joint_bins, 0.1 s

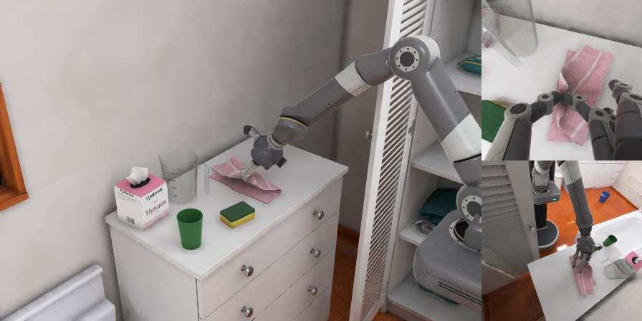R joints 11 36 19 100 -48 14 118, 780 50 901, 58 5 -81, 16 -99 5, 0, tips 0 -15 176, 30 94 177, 0 8 177, -30 95 176. Torso joints 693. Camera -212 1216 1816, 57 -65 -49, -76 -66 -1

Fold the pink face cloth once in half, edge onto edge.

127 128 127 128 128 128 129 0 128 128 128 128 128 128 128 128 128 128 128 128 128
